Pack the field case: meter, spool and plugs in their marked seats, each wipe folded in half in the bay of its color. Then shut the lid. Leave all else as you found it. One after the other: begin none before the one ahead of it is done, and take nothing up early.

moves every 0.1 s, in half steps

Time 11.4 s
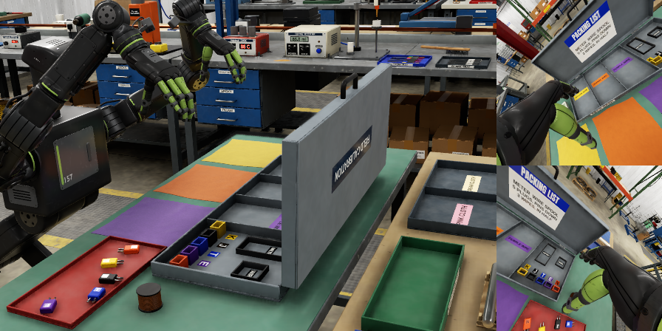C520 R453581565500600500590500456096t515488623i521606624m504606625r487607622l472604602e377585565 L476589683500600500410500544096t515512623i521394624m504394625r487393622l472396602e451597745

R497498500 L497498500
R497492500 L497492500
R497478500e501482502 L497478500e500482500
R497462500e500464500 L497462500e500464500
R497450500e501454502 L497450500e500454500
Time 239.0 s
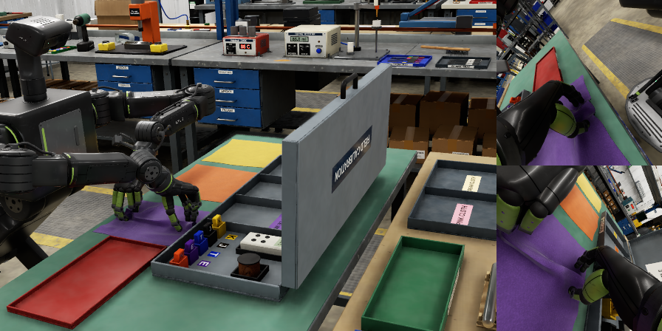C520 R451666607518598496545495589040t515519624i524574625m506574625r490540566l479539560e375602543 L412666626499600498545502589037t515479624i524427625m506427625r490459565l479461559e458612716

R497506500m500501500 L500506500i500499500
L499506498t500503501
Lt500503501
Rt500504500i500496500m500496500 Lt500499500i500504500m500504500
Rt501507499i499497500m500497499r500500499l500500499 Lt500491498m500504499r500500499l500500499
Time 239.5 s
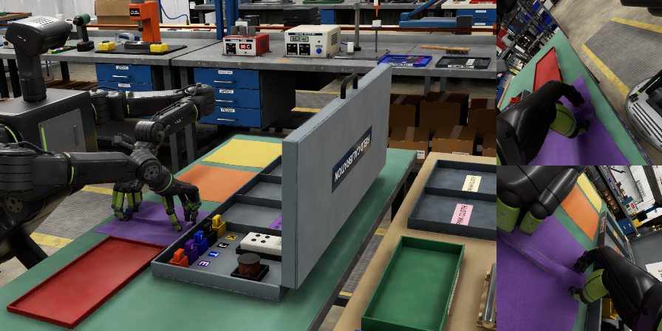C520 R451666607518598496545495589038t515520624i524572625m506573625r490540566l479539560e375602543 L412666626500600498545502589036t515479624i524428625m506428625r490459566l479461560e458612715

Rt501516497i499493499m500493498r500500497l500500498 Lt501480496i499509499m500509498r500500497l500500497
R499508498503498500500t502526493i498489497m500489496l500500497 Lt502474493i499512497m500511497
R498506501t502523494i499491498m500491498r500500497 Lt502481495m500508498r500500497l501500497
Rt500493502i501504501m500504502r500500502l500500502 Lt500495499i499509498r500500497l501499498
Ri501507502r500500502l500500502 Lt499505503i500504500m500500501l501499498
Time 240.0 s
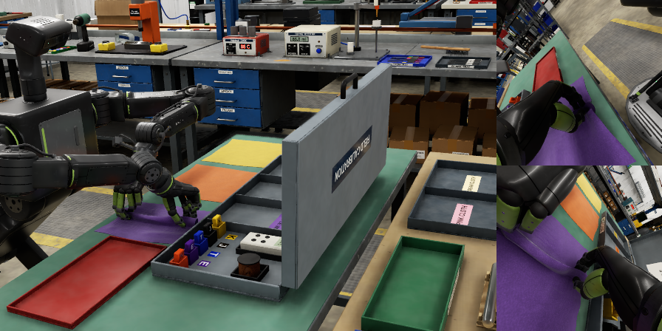C520 R451666607518598497544495590009t516540620i523563623m506564623r490540563l479539557e375603543 L412666626499600497545503589004t517456619i523436624m506438622r490460562l479460556e458613716

Rt499487504i501506502m500504502r500500503l500500502 Lt499507504i500502501m500499502r500500497l500500498
Rt500499501i500501501m500497500r500501500 Ll500500498
Rt501505499i500496500m500494499r500501498l500500498 Lt499504502r500500497l500500498
Rt501510498i500494499m500493498r500500497 Lt499503501i500503500r499499498l500499498
Rt501512497i499492498m500494498r500500497l501500497 Lt500501500m500501500r499498500l500499500
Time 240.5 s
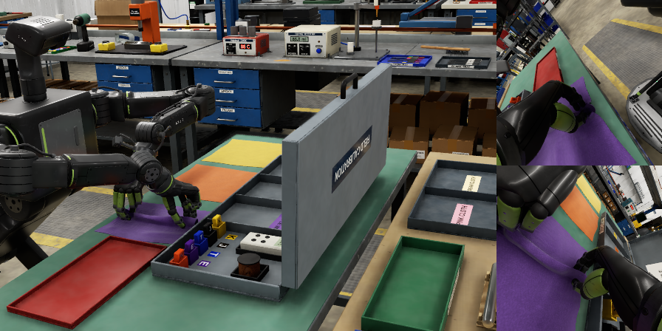C520 R451666608518598498544494590012t516538622i524568625m506563623r490540563l479539557e375603543 L412666626499600497545503589012t515464623i523436625m506437624r490459558l479459553e458613716

Rt502517494i499487497m500491497r500500497l501501497 Lt500496499i500505499m500503500r499498500
Rt502515494i499488497m500492497r500500497 Lr500499499l500500499
Rt501509496m500494498r500500497l500500498 Lm500503499r500499498l500500498
Rt501510496i499493498m499493498r500500497l500500498 Lt500495499i499507499m500503499
Rt501513494i499491497m499491497l500500498 Lt501487495i498512497m499507497
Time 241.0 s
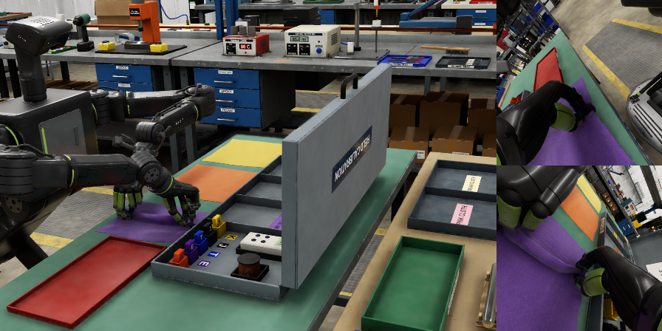C520 R451666607518598498544494590000t517546620i523560624m506559623r490540559l479540553e375603543 L412666626499600497545503589004t516458622i524437625m506442623r490457557l478459551e458613716

Rt501514494i499490497m499490497r500501497l500501498 Lt502481491i498515495m499510496
Rt501514493i499489497m500490496 Lt503482491i498516495
Rt501515493m500490496l500501499
Ri498488496m500490495r499501499l500501499 Lm500509496r500500499
Rt501516493 Lt503482491i497516494m500510496
R496500498i498488496m500489495r499501499 L499502506
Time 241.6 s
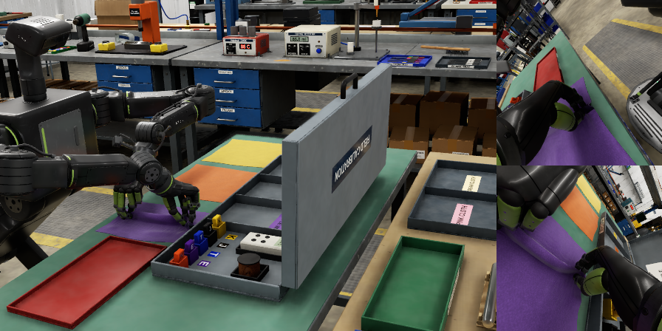C520 R451666607518598498544494590000t517547620i523560624m506557624r490542556l478542551e375603543 L412666626499600497545503589000t515456621i524439625m506443623r490457556l478459551e458613716

R497496500r500501499 L499498506l500499500
R497490500t501516492 L498490504t503481491m499510496
R497482500t501517492i498487496m499488495 L497484502
R497474500t500511496i498491497m499491497 L497478500
R498472501t499503499i499495498m499495498r500501499 L497474500t504481491m499511495r500499500
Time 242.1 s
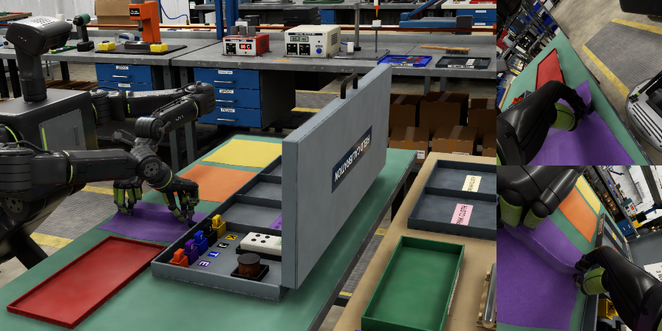C520 R451662607518598497544495590000t518546621i524559625m507557625r490543556l478542551e374602543 L412662626499600498545502589000t514456621i522442624m506443624r490457556l478458551e458611716

R497476500t498504499i499494498m499494498 L497476500i499513495
R499480498r500501500 L497480500m500511495
L497488500
Lt504480491
Rt499506498
hold
Li497513495m499512494
Lt504480490
hold
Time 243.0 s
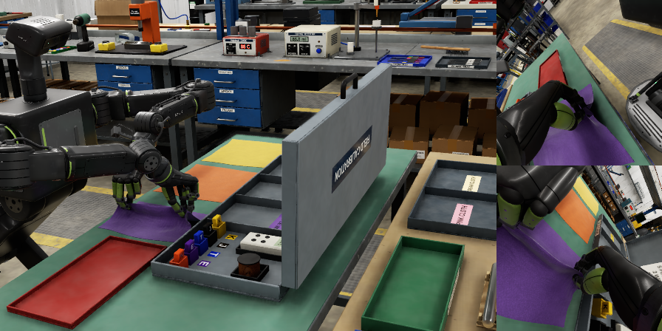C520 R451659607518598497544495590000t517545622i524559625m506557625r490543556l478542551e374600543 L412659626500600498545502589000t515456621i525443624m507444624r490457556l478458551e458609716

Lt503479490
hold
hold
hold
Li496514495
hold
Lm498513494
hold
Lt504478489
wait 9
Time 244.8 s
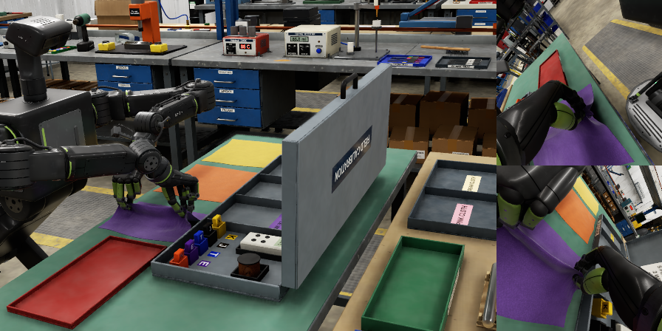C520 R451659607518598497544495590000t517545622i524559625m506557625r490543556l478542551e374600543 L412659626499600498545502589000t514456622i523444625m506444625r490457556l478458551e458609716

hold
hold
hold
hold
hold
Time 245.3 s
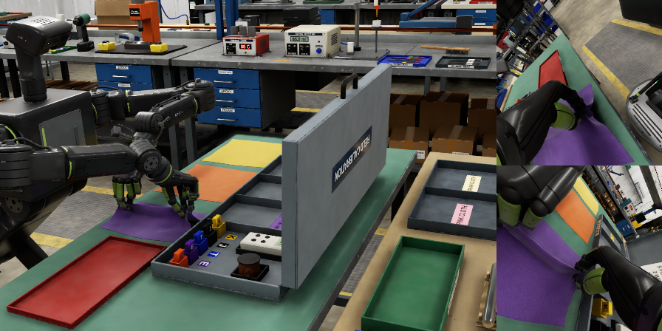C520 R451659607518598497544495590000t517545622i524559625m506557625r490543556l478542551e374600543 L412659626499600498545502589000t514456622i523444625m506444625r490457556l478458551e458609716

hold
hold
hold
hold
hold
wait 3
